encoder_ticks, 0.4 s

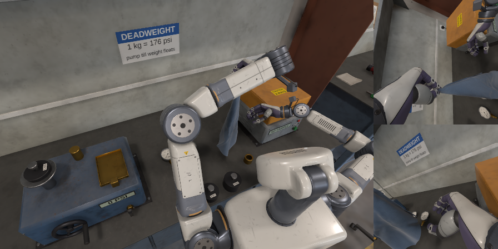R joints 83 74 -76 109 128 -38 31, 530 -190 1158, -14 87 -47, 99 16 0, 34, tips 15 22 124, 21 71 126, 4 71 126, -13 72 122, -28 74 109. L joints 145 5 -91 77 95 -93 24, 484 -36 1414, 32 47 -82, -83 56 0, 0, tips 15 -49 122, 23 -53 126, 5 -45 124, -13 -47 121, -27 -49 109. Torso joints 707. Base. Camera -92 311 1854, 68 -18 -72, -24 -97 1
2993,2890,1178,3285,3510,1620,2399,34,15,22,124,21,71,126,4,71,126,-13,72,122,-28,74,109,3695,2110,1014,2919,3127,990,2321,0,15,-49,122,23,-53,126,5,-45,124,-13,-47,121,-27,-49,109,707,0,0,2048

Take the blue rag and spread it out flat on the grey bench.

3049,2883,1104,3346,3403,1697,2531,23,15,27,124,21,64,126,4,65,126,-13,65,122,-28,69,109,3695,2111,1014,2920,3127,990,2322,0,20,-79,103,18,-26,114,5,-36,119,-13,-47,121,-27,-50,109,707,0,0,2048
